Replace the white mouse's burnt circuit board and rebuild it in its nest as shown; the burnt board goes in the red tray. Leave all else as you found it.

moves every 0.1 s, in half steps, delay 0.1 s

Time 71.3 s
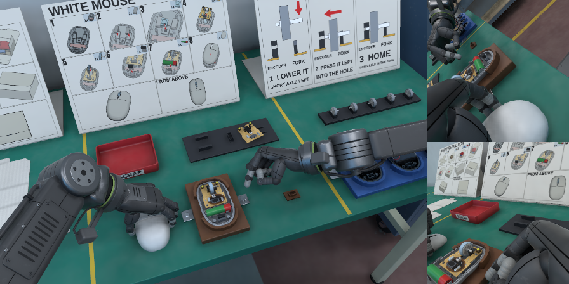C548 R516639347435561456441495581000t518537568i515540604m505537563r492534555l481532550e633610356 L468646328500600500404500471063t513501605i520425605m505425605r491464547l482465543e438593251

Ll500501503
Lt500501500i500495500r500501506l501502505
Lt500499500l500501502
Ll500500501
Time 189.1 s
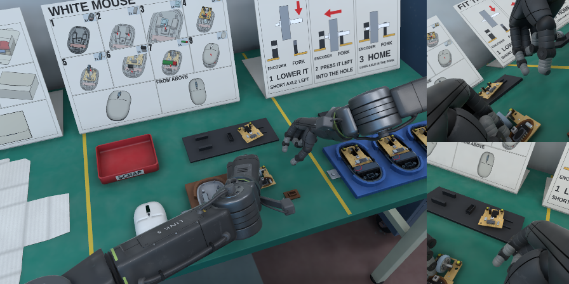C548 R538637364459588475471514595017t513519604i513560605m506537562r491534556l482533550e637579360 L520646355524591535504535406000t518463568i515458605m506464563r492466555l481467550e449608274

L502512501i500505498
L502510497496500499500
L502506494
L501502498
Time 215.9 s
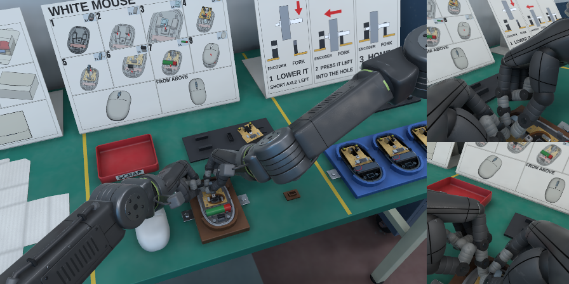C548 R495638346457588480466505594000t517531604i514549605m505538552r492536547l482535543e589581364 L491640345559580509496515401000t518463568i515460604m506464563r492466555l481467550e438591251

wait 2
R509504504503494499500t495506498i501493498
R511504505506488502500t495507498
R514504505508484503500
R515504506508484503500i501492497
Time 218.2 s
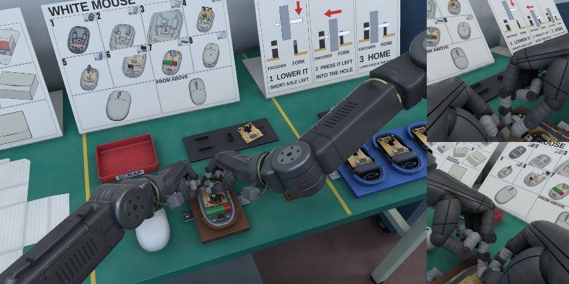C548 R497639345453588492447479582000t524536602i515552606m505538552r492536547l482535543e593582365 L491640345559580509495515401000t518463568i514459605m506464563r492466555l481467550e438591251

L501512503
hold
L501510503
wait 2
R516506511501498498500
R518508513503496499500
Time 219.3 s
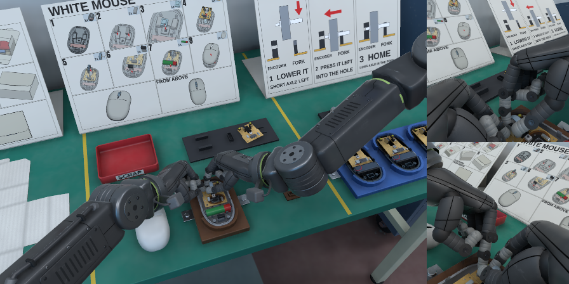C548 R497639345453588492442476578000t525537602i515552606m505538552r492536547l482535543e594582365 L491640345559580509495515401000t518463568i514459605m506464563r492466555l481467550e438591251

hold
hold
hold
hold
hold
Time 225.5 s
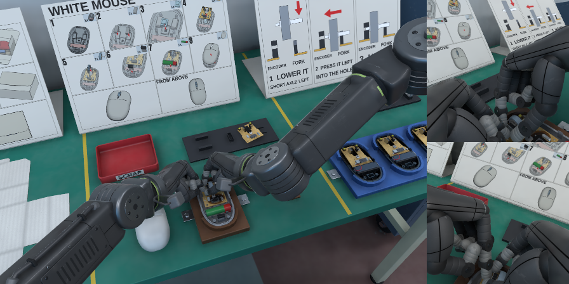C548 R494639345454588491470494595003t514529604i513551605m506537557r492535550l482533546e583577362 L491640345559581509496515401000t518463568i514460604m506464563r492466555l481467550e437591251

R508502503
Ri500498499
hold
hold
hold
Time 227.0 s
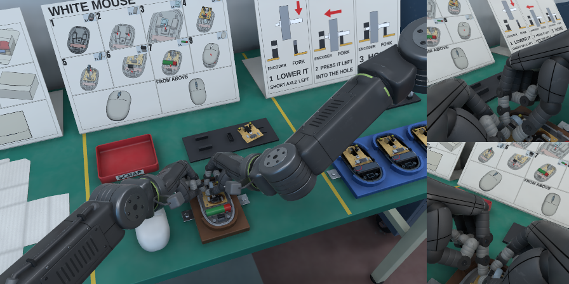C548 R496639345454588492463490592003t518529604i513552604m506537557r492535550l482533546e586577363 L491640345559580509496515401000t518463568i514460605m506464563r492466555l481467550e438591251

Li497486502
Li497486502
Li497486502
Li497486502
Rt495503499i500496499 Li497486502
R509502504503496499500t495505498i501493498m500500499l500501499 Li497486502
R514502505504492501500t495506498m500500498r500501498 Li497486502
R515502506507490500500m500500498l500501498 Li497486502
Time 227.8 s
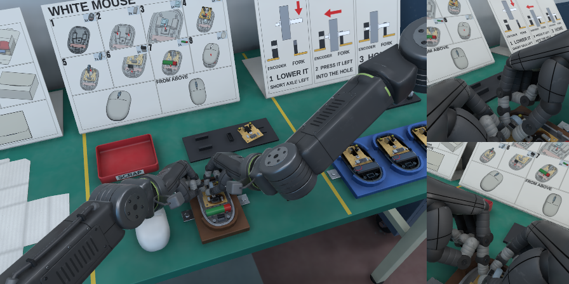C548 R496639345454588491462489592002t519530604i514551605m506537556r492535550l482534545e586577363 L491640345559580509495515401000t518463568i514460605m506464563r492466555l481467550e438591251

R517502507507490500500m500500498r500501498 Li497486502
R514502507504492501500m500501498 Li497486502
R514502507 Li497486502
hold
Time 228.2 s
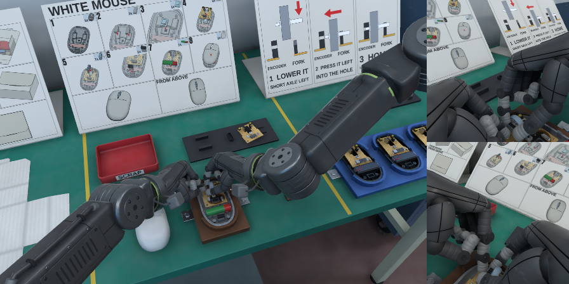C548 R496639345454588492456486589001t521531603i514552605m506538554r492536548l482535544e588577364 L491640345559580509495515401000t518463568i514459605m506464563r492466555l481467550e438591251

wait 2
R514502507503498499500t492505498i500491497m500500499r499500499l500500499
R517502507503496499500
R520502509504492501500t492506498
R520504509504492501500
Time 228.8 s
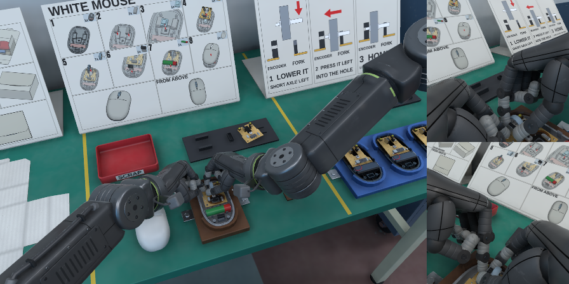C548 R496639345454588491454485588001t522531603i514552605m506538553r491536547l482535543e588577364 L491640345559580509495515401000t518463568i514459605m506464563r492466555l481467550e438591251

hold
hold
R519502511
hold
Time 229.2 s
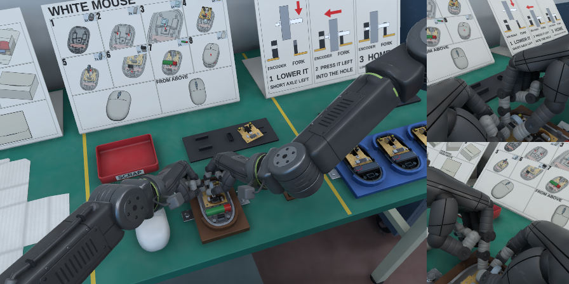C548 R497640345454588491450483585000t523533603i514553605m506538552r491536547l482535543e590577364 L491640345559580509495515401000t518463568i514459605m506464563r492466555l481467550e438591251

hold
R521502512503496499500i501488497
R524504511507490500500t491505498
R525504513509486501500i500487496 Li496487502
R525504513509486501500
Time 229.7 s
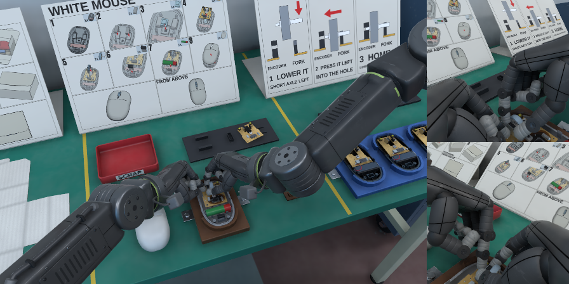C548 R497640345454588491448481583000t525533603i515554606m506538552r491536547l482535543e591577364 L491640345559580509495515401000t518463568i514459605m506464563r492466555l481467550e438591251

R525504513
hold
hold
hold
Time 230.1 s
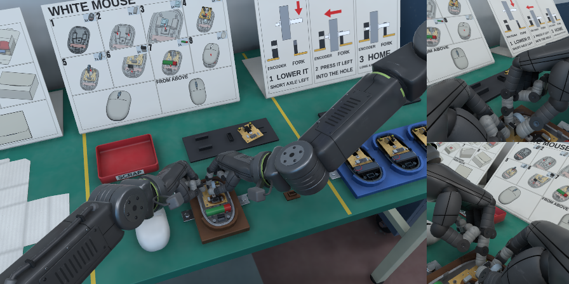C548 R498640346454588491442478579000t526535602i514553606m506538552r491536547l481535543e593577365 L491640345559580509495515401000t518463568i514459605m506464563r492466555l481467550e438591251

hold
R515502510496510499500t488502500i501489497
R510502510491516499500t487500501i500493498
R506500509489522498500t488499501m500500501
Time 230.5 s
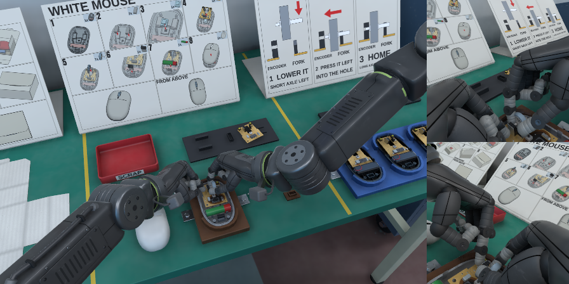C548 R498640346454588491443478579000t526535602i514551605m506538552r491536547l481535543e593577365 L491640345559580509495515401000t518463568i514459605m506464563r492466555l481467550e438591251

R503500507489524498500t488499501i500494498r500500501l501500501
R501500506489524498500m500499502
R499502504489524498500t489501500i500495499r500500502l501500502
R498502503489522498500i499496499m500500502
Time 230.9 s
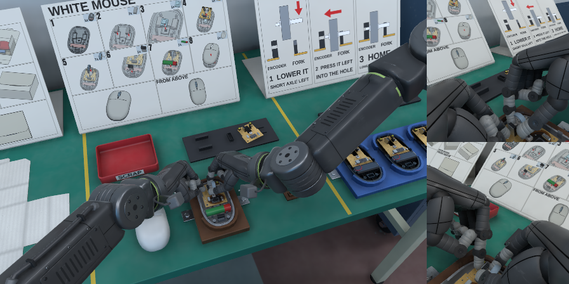C548 R498639346454588492453484587000t523532603i514550605m506538554r491536548l482535543e590577364 L491640345559580509495515401000t518463568i514460605m506464563r492466555l481467550e438591251

R496500502489522498500t491502500m500500502r500499501l500499501
R494500501488522499500r500499501l500499501
R494500501488522499500e476498493
R494500501491516499500
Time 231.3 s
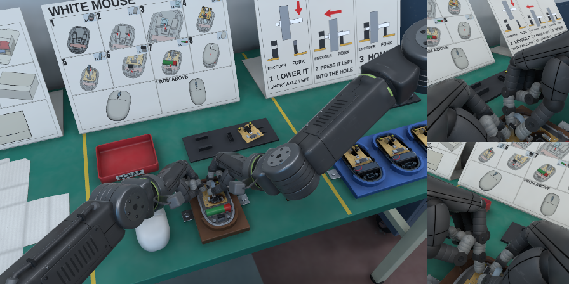C548 R497639346454588492464490593000t519530604i513549605m506537556r491535550l482534545e587578363 L491640345558581509496515401000t518463568i514460605m506464563r492466555l481467550e438591251

hold
Rm500500501
Rr500500501
hold
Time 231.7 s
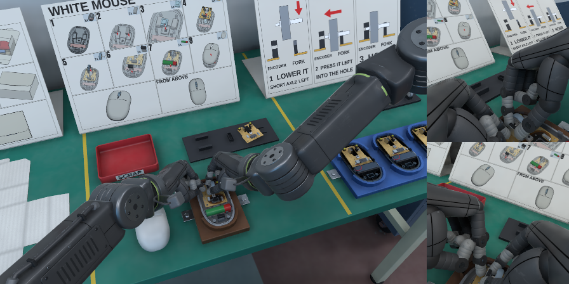C548 R496639346454588491471494595001t516530604i513549605m506537556r491535550l482534545e584577363 L491640345558581509496515401000t518463568i514460604m506464563r492466555l481467550e438592251

hold
R502500501t497502499i500498500l500500501 L503512502
Rt498497500i500504500m500500502r500500502
R502498501t497490500i499510500m500500504l500500501
Rt498489500i500511500m499500504l500500501
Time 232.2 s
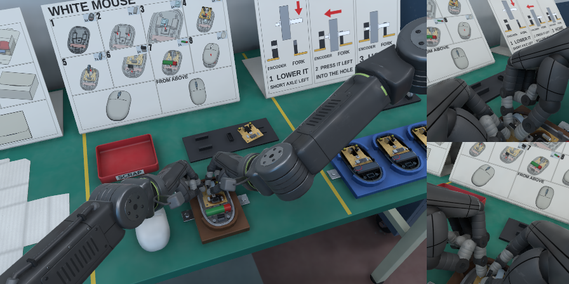C548 R496639346454588492470494595002t515529604i513550605m506537557r491535551l482534546e584577363 L491640345559581509496515401000t518463568i514460604m506464563r492466555l481467550e437592251

R502498501494500498500t498488500m499499503r500500502l500500501 L502512501
R503498502488500496500t498490500i500504500m500500502l500500501
R503498502482500495500t497490500l500500501
R504498505481500496500t497493500r500500501l500500501 L502510501
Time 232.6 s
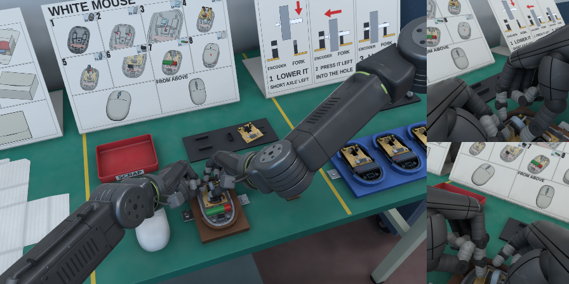C548 R496639346455589489470497595017t514519604i513561605m505536562r491535554l482534547e585577363 L491640345559581509496515401000t518463568i515460604m506464563r492466555l481467550e437592251

R505500503482498497500l500500501
R508500503485498497500r500499501l501499502
R509502501485500497500t499496501
R509500504486500495500t500499501
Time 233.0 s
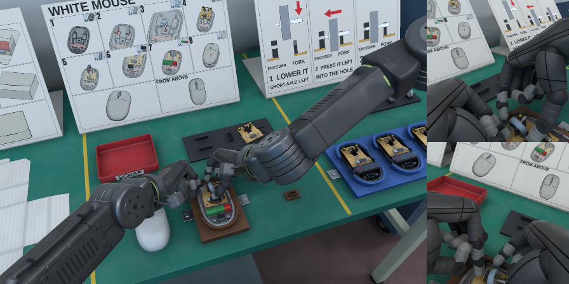C548 R497639346457588480470507595022t512514604i513561605m506537562r491534555l482533549e587576363 L491640345559581509496515401000t518463568i515460604m506464563r492466555l481467550e437592251

R507500505489500498500t501503500
Rt501505500
hold
Li497485502
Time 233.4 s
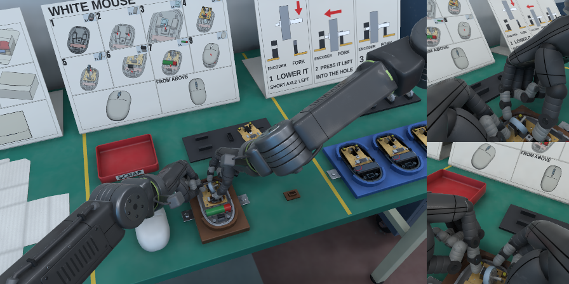C548 R498639346459587474470514594022t512515604i513561605m506537562r491534555l482533550e589576364 L491640345559581509496515401000t518463568i515460604m506464563r492466555l481467550e437592251

hold
hold
hold
hold
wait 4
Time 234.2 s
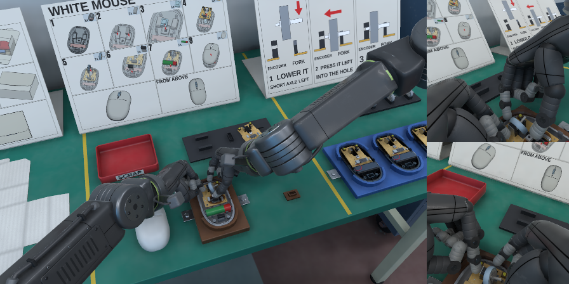C548 R498639346459587474470514594019t512517604i513561605m506537562r491534555l482533550e589576364 L491640345559581509496515401000t518463568i515460604m506464563r492466555l481467550e437592251

hold
hold
hold
hold
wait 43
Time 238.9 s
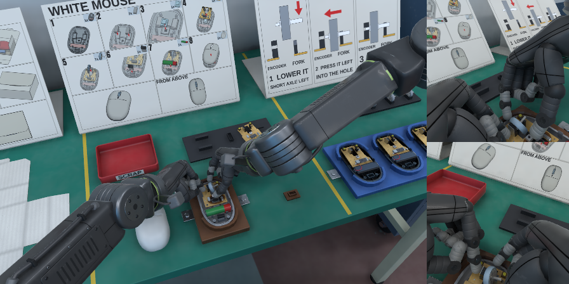C548 R498639346459587474470514594019t512517604i513561605m506537562r491534555l482533550e589576364 L491640345559581509496515401000t518463568i515460604m506464563r492466555l481467550e437592251

hold
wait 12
R500500500501504496500
R500502500502508494500
R498500499501512491500
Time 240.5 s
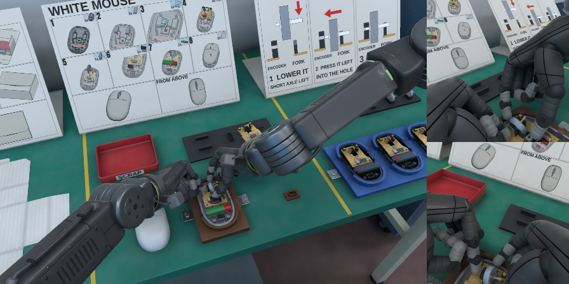C548 R498639346459587474471514595019t512517604i513561605m506537562r491534555l482533550e589576364 L491640345558581509496515401000t518463568i515460604m506464563r492466555l481467550e437592251

R497500498502512489500
R497500498502512489500
R497500498502510489500
R500500500502508494500
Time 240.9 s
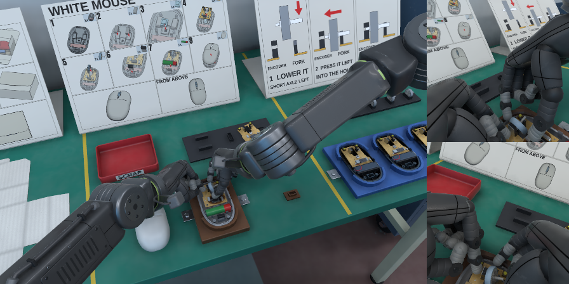C548 R497639346462590478478515596019t512517604i513561605m506537562r491534555l482533550e585575362 L491640345559581509496515401000t518463568i515460604m506464563r492466555l481467550e437592251

R500500500
hold
hold
hold
hold
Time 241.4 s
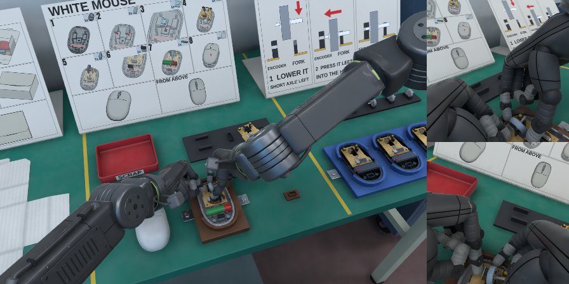C548 R497639346464591480482514597019t513518604i513561605m506537562r491534555l482533550e583574362 L491640345559581509496515401000t518463568i514460604m506464563r492466555l481467550e437592251

hold
hold
Rt501501500
hold
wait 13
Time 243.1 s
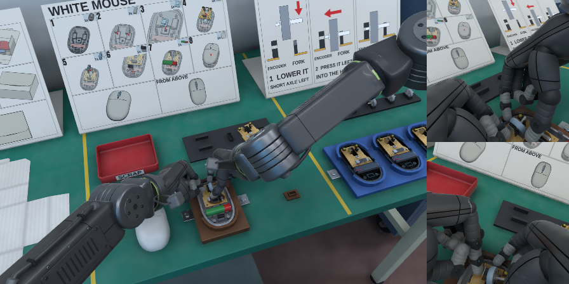C548 R497639346464591480482514597019t513518604i513561605m506537562r491534555l482533550e583574362 L491640345559581509496515401000t518463568i514460604m506464563r492466555l481467550e437592251

hold
hold
hold
hold
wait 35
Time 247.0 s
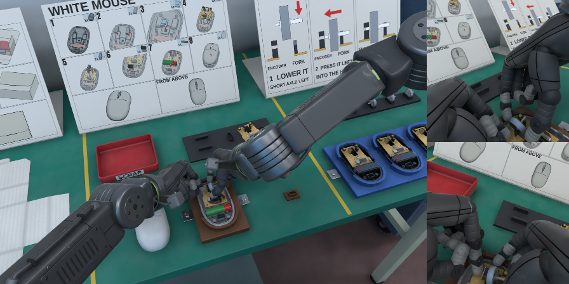C548 R497639346464591480482514597019t513518604i513561605m506537562r491534555l482533550e583574362 L491640345559581509496515401000t518463568i514460604m506464563r492466555l481467550e437592251

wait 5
Rt500502500i500498500
Rt500504500i500496500
R501500503t500504500
Rt500504500i500496500
Rt500504500i500496500
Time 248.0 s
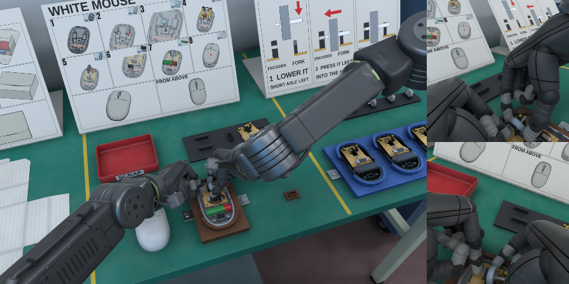C548 R497639346464591480482514597014t513521604i513558605m506537562r491534555l482533550e583574362 L491640345559581509496515401000t518463568i514460604m506464563r492466555l481467550e437592251

Rt500504500i500496500
Rt499500500i499500500
Rt500504499i501496499m500500499
Rt500507498i501492498m500500497r500500497l500500498
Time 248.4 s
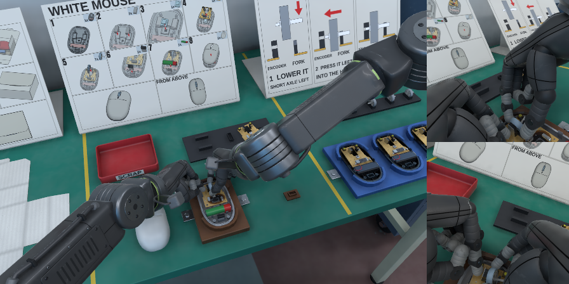C548 R497639346464591480482514597010t513524605i513556605m506537562r491534555l482533550e583574362 L491640345559581509496515401000t518463568i515460604m506464563r492466555l481467550e437592251

Rt500508498
Rt500508498i501491498m500500497l501500498
Rm500500497r500500498l501501498
Rr500500498
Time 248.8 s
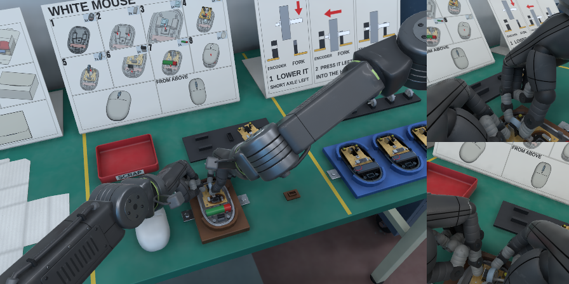C548 R497639346464591480482514597008t513525604i513555605m506537559r491534553l482533548e583574362 L491640345559581509496515401000t518463568i515460604m506464563r492466555l481467550e437592251

Rm500500497r500500498l500500498
Rr500500498l500500498
hold
Rm500500498r500501498l500500498
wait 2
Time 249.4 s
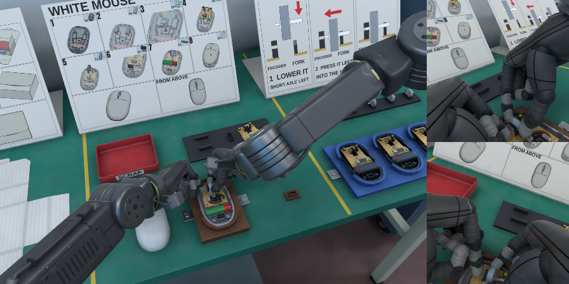C548 R497639346464591480482514597008t514526604i513555605m506537554r492534549l482533544e583574362 L491640345559581509496515401000t518463568i515460604m506464563r492466555l481467550e437592251

R503500499498500506500i501490497m500501498r500501498l500501499
R504500501494500515500t500508498i501489497
R506500502492500526500t500509497i501488496r500501499
R509500501490500532500l500501500
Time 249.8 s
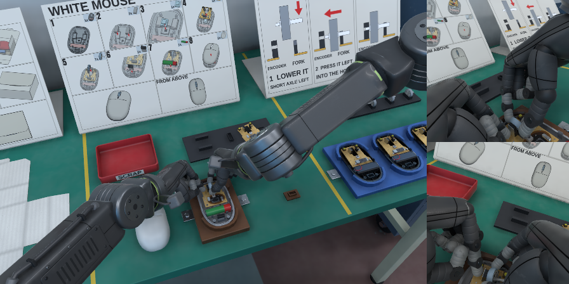C548 R497639346460589479481515597008t514526604i512555605m506538552r492535547l482534543e584575362 L491640345559581509496515401000t518463568i515460604m506464563r492466555l481467550e437592251

R511500502491500535500i502488496
R511500502489500536500t501511497
R511500502489500536500
R509500501488500538500
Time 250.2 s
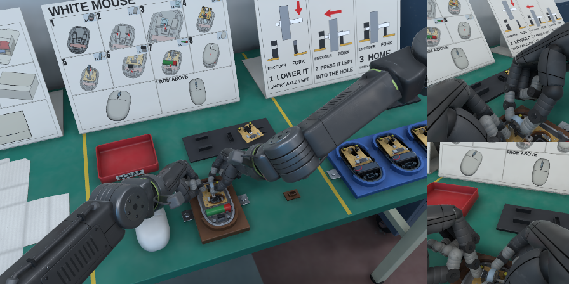C548 R497638346443578474478516596008t513526604i513554605m506538552r492536547l482535543e592581365 L491640345559581509496515401000t518463568i514460604m506464563r492466555l481467550e437592251

R506498502490500532500
R503496502
R502494501
R500492500
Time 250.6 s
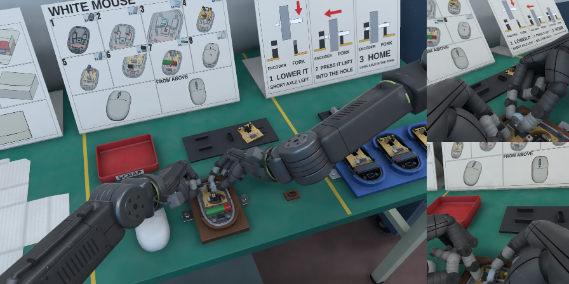C548 R498638346431566470475517595008t513526604i513554605m506538552r492536547l482535543e600588366 L491640345558581509496515401000t518463568i515460604m506464563r492466555l481467550e437592251

hold
R502496501
hold
hold
hold
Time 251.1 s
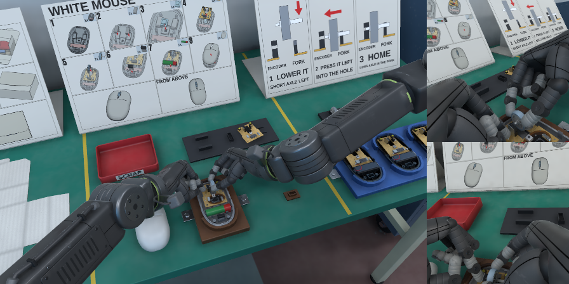C548 R498637346431566470475517595008t513526604i513554605m506538552r492536547l482535543e601588366 L491640345558581509496515401000t518463568i515460604m506464563r492466555l481467550e437592251

hold
R502490501 L500504500
R500482500 L500498500
R500476500e497476501 L497494501
R503476499 L497488501499498502500
R519480504 L500480500497492505500
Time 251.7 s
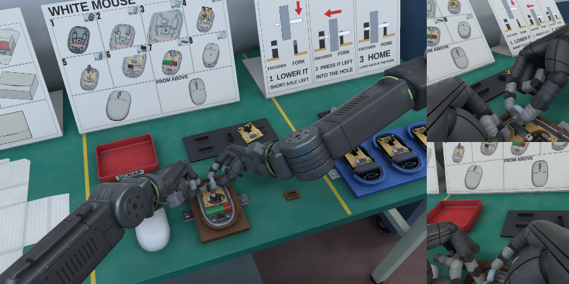C548 R498634346431566470475517595008t513526604i513554605m506538552r492536547l482535543e601586366 L491640345558581509496514401000t518463568i514459605m506464563r492466555l481467550e437591250

R536486508 L503474499494488508500
R550490512 L508468498490484510500i499498500
R554492513 L509468497489482512500i501507498
R559494514 L511474498489482512500i501508498
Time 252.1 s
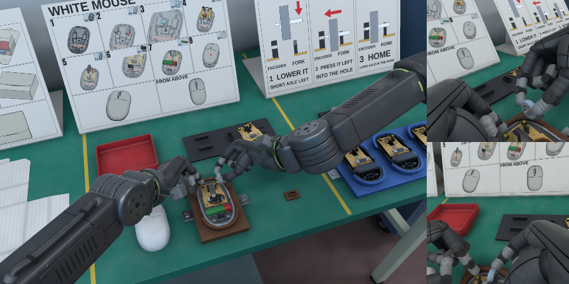C548 R502632348431566470475517595008t513526604i513554605m506538552r492536547l482535543e606584366 L491636345555583509501511401000t518463568i513451607m506464563r492466555l481467550e437587250

R560500512 L511482498489482509500i501504499
R561502513 L512488501489480509500
R561502513 L511490502489480509500
R561502513e570494487 L512490504489480509500
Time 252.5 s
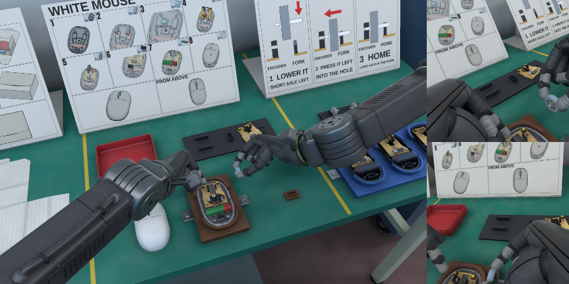C548 R512631350431566470475517595008t513526604i513554605m506538552r492536547l482535543e617583365 L492633345549587510511505401000t518463568i515460605m506464563r492466555l481467550e437584252

R561502513 L511490502489480509500
R561504513 L512490501489480509500
R559504514t500506498i501495499 L512490501489482509500
R542502510 L508492498493488507500
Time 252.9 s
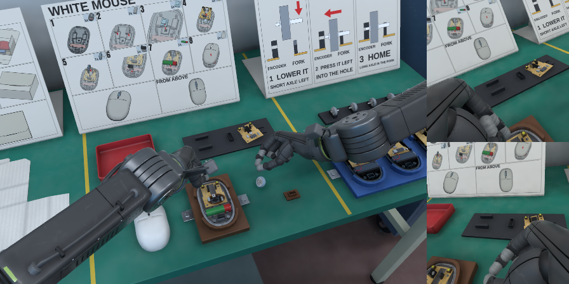C548 R522632353431566470475517595000t514534602i514545602m506538552r492536547l482535543e629583363 L493632345543590509523499403000t518463568i515460605m506464563r492466555l481467550e438582256

R489498495t499496503i499505503m499499510r500498508l501498507 L499500497501504498500
Rt499496503i499504503 L497504498505508496500
Rt499498502i499502502
Rt500503501i500497501m500500503l500500502
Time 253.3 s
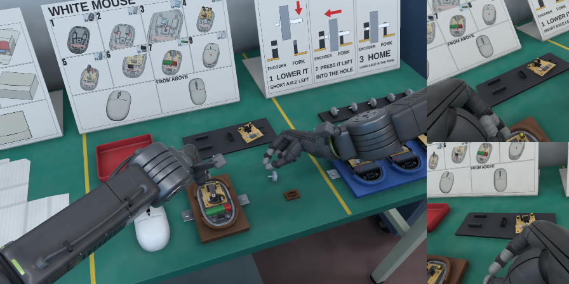C548 R524632353431566470475518595000t513532604i514549605m505536560r492534553l482533548e631583362 L494631345542590508525497403000t518463568i515460605m506464563r492466555l481467550e438582257

Rt500504500i501495500
Rt500505500i501494500
Rt500503499i501496499
Rt500508497i501492497m500500498r500500499l500500499
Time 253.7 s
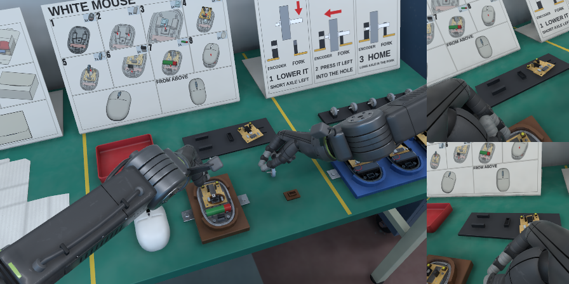C548 R523632353431566470475517595000t513535605i514546606m505536562r492534555l482533550e630583362 L494631345542590509524498403000t518463568i515460605m506464563r492466555l481467550e438582256

Rt501513495i502487495m500500497r500500497l500500498
Rt501513495i502487495 Lt500500505i499494501
Rm500500497r500500498l501500498 Lt499506523i498479504
Rm500500497r500500498l501500498 Lt497525535i498466502
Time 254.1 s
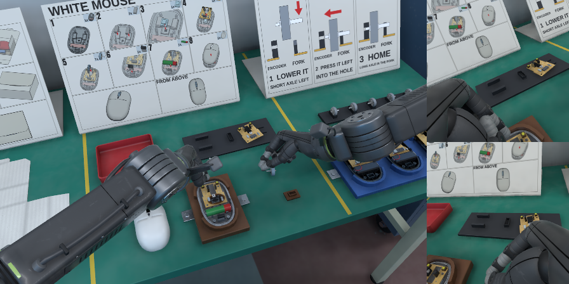C548 R523632353431566470475517595000t512536604i515544606m505536560r492534553l482533548e630583362 L494631345542590509524498403000t518463569i515459605m506464563r492466555l481467550e438582256

Rr500500498 Lt496541529i499459498l501500500
Rm500500497r500500498l500500498 Lt496541513i500469496
Rr500500498l500500498 Lt498524501
Rm500500498r500500498 Lt499511498
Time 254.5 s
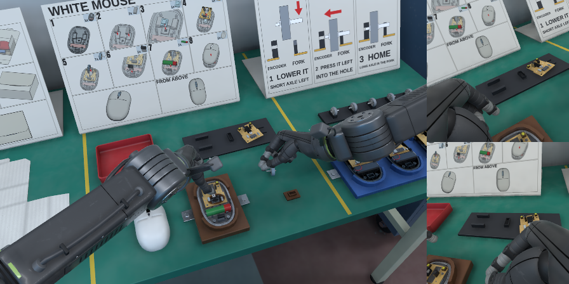C548 R523632353431566470475517595000t512536604i515543605m505536557r492534551l483533546e630583362 L494631345542590509524498403045t514500605i513419606m506464563r492466555l482467550e438582256

Rm500500498r500501498l500501498
Rm500501498
Rr500501499 Lt500494501i500502501
Rm500501499r500501499l500501499 L501500498t500488501i500508501
L502502497499498502500t500485501i500511501
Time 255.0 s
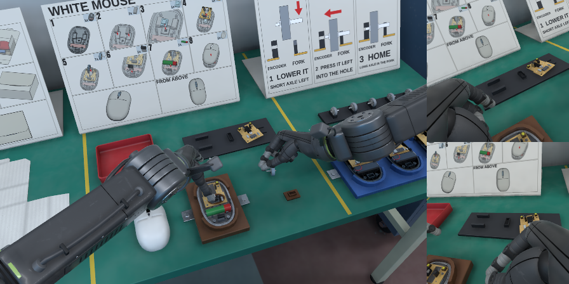C548 R523632353431566470475517595000t512536604i515543605m505537553r492535548l482534544e630583362 L494631345542590509524498403059t513509604i513412604m506464563r492466555l482468550e438582256

L503504495t500488500i500512500
Rr499501499 L503506495499496502500t500488500i500512500
L505506496t500487500i500513500
L504504498499496502500t500487500i500513500
